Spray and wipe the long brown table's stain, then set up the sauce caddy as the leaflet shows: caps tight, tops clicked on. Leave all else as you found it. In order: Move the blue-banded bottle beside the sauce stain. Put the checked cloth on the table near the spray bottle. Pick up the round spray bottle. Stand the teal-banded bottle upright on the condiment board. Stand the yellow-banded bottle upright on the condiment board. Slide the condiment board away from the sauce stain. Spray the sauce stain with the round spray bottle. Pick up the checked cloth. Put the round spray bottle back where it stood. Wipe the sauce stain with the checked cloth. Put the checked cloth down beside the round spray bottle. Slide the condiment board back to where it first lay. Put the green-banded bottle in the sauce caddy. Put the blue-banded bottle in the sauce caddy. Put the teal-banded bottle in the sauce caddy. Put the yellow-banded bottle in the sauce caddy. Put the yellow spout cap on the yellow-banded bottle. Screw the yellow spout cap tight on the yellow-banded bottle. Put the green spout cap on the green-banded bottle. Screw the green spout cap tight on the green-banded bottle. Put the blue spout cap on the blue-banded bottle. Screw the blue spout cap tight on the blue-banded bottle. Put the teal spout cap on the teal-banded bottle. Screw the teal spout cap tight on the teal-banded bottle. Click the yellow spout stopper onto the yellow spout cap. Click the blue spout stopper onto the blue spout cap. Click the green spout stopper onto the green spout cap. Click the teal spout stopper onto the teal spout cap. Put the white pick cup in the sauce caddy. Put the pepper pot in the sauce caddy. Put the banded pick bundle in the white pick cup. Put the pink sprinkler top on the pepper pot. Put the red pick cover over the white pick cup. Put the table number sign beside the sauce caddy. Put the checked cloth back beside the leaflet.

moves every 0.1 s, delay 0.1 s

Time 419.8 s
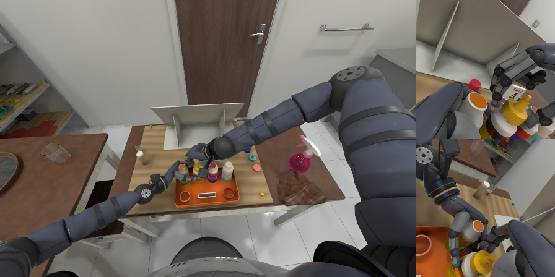C550 R488640332500600500415500552042t515518624i524574625m506575625r490540566l479539559e575545324 L484653333593536510510500401034t515487624i522437625m504438625r487444621l472440609e388610254

Rt500504500i500495500m500495500
Rt500504500i500495500m500495500
Rt500499500i500495500m500495500
Ri500497500m500495500 Lr500503498
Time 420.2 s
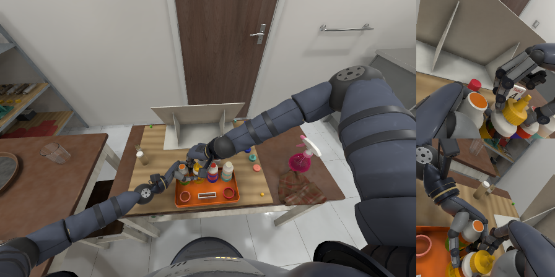C550 R488640332500600500415500552033t515521625i524569626m506569625r490540566l479539559e575545324 L484653333593536510510500401034t515487624i522437625m504438625r488444621l473441609e388610254

Ri500500499m500495500
Ri500501500m500494500
Rt501512498i499494499m500496498r500500499l500500499
Rt501522495i499489498m500492496r500500497l500500497
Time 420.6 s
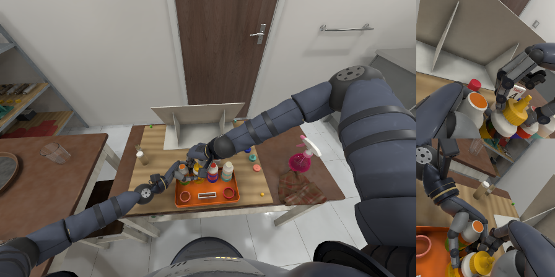C550 R488640332500600500415500552032t515519625i524567625m506565626r490540566l479539559e575545324 L484653333593536510510500401034t515487624i522437625m504438625r488445620l473441609e388610254

R501501500500503500500t502527492i498487496m499490494l501500497
R501501500500518500500t502522495i499489497m499491496r500500497 Lt502471494m500510496r500501500
R501501500500534500500t502520495r500500497l501501498e497525502
R501500500500542500500t502521495l500500498
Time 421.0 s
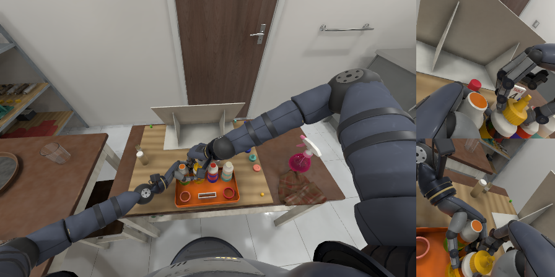C550 R488640332500600500421500561028t515522624i524566625m506564625r490540563l479539556e576548324 L484653333593536510510500401034t515486624i522437625m504438625r488445620l473441609e388610254

R500501500500543500500t503524493i498488496m500489495r500500497l500500498
R500501499500543499500t504527492i498486496m500488495r500500497l500500498e471523504
R501501499500544499500t504528491i498486495l500501498
R500501499501544499500m499487495r500501498l500501498e464522501
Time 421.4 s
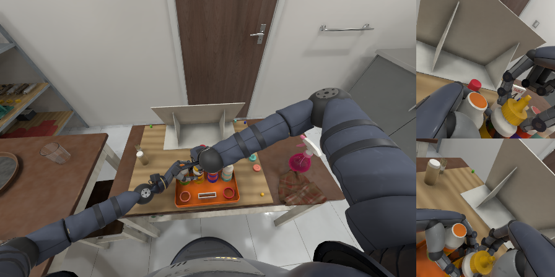C550 R489640332500600499471501596027t514522624i524565625m506564625r490540560l479539554e569559326 L484653333593536510510500401034t515486624i522437625m503438625r488445620l472441609e388609254

R500501499501544499500t505528492r500501498
R500501499500543499500e468522497
R501501499500541500500t510528492i497487496m500486494r499501499l500501499
R501501499500526500500
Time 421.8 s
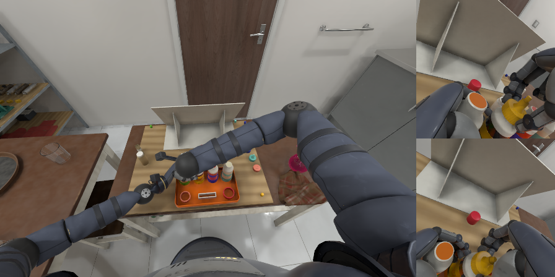C550 R489640332500600500534500594027t509523624i525564625m506565625r490541557l479540552e556569325 L484653333593536509510500401033t514485624i522437625m503438625r488445620l472441609e388610254

Rt514528491r500501499l500501499
R500501500500502500500 Lt504474495
hold
Rt514528492m499484493r499502499
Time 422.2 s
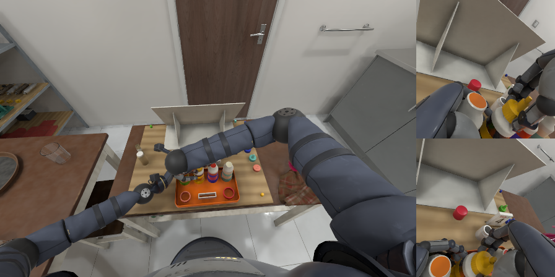C550 R489640332500600500554500584027t510523624i524564625m507566626r490542556l478542551e552572324 L484653333593536509510500400032t514485624i522437625m503438625r488446620l472441609e388610253

Rt511521495i498490497m499488495r499501500
Rt504507499i499496499m499496499r500499500
Rt500499500i500501500m500501500r501499500 Lt506474495
Rt500498500i500502500m500502500
Rt501497500i500503500m500503500
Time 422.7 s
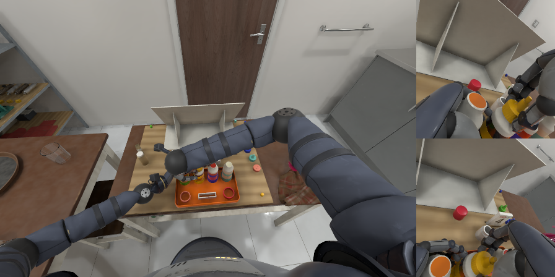C550 R489640332500600500554500584029t509522624i524565625m507567626r490542556l478542551e552572324 L484653333593536509510500400032t514485624i522437625m503439625r488446620l472441609e388610253

R500500499t501496500i500504500m500503500
Rt503490500i500514500m500513499r500498503l501498502
Rt504490501i499517500m500517499r499499506l501498505
Ri499512500m499513499r499499505l500499504
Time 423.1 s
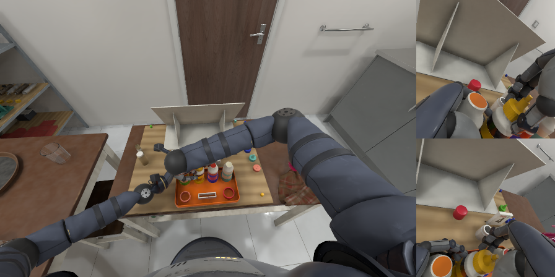C550 R489640332500600500554500584041t510517624i524572625m507574626r491541557l478541551e552572324 L484653333593536510510500401031t516485624i522437625m503439625r488446620l472441609e388610253

Rt503498500i500504500m499503500l500499503
Rt502500500m500498500r500500502l500500503
Ri500499500r500500502l500500503
Rr500500502
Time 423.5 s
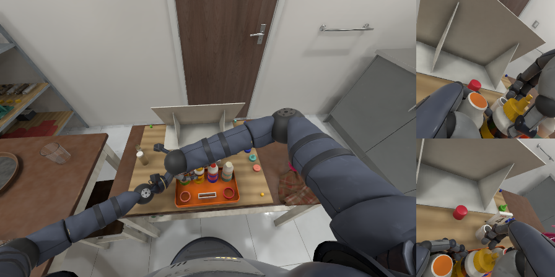C550 R489640332500600500554500584059t514510624i524584625m506585625r490540562l478539556e552572324 L484653334593536510510500401031t517485624i522437625m503439625r488446620l473441609e388610253

Rr500500502l500500502 Lt502474494m501509496
R501498500r500500502
R501488500r500500502l501500501e500491502
R500477500e501484504
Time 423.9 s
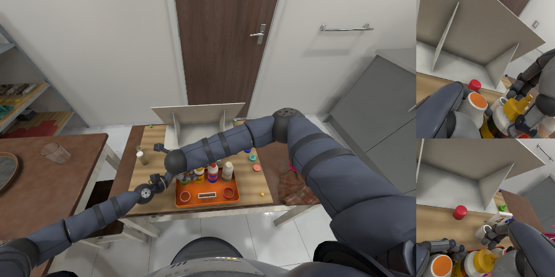C550 R489640332500600500554500584058t515510624i524583625m507584625r490540565l478539559e552572324 L484653334593536510510500401031t516485624i522437625m503439625r488446620l473441609e388610253

R500471501e501482504
R502472502e502478504
R509476509500498500500e508473504
R518483517500496500500t500501500e521475503
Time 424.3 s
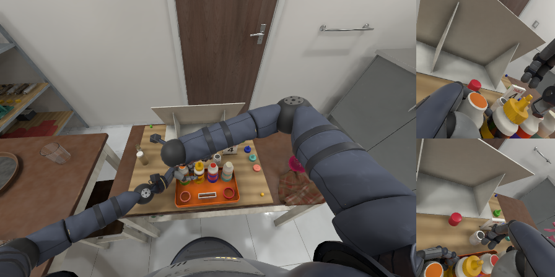C550 R490628332500600500554500584058t515510624i524583625m507584625r490540566l479539559e552565326 L484653334593536510510500401031t516484624i522437625m503439625r488446620l473441609e388610253

R527496526499494500500m500499500e531486500
R533508532499492500500e539492498
R535514535500491500500
R535515534500491500500t500501500
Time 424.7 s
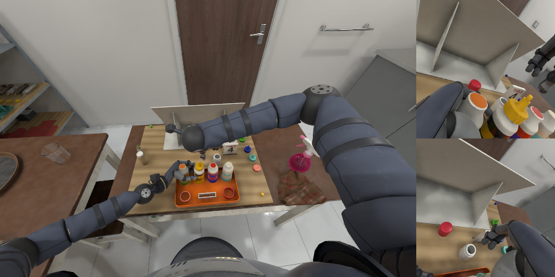C550 R501627344500600499545500589057t515511624i524583625m507583625r490540566l479539559e565557326 L484652334593536510510500401031t516484624i522437625m504439625r488446620l473441609e388609254

R535514534500491500500t500501500
R535514534500491500500t501500500e535498490 Lt501474494i498516494l501501500
R535514535501492500500t500499500e530498490
R534515534501492501500t500501500e527500490
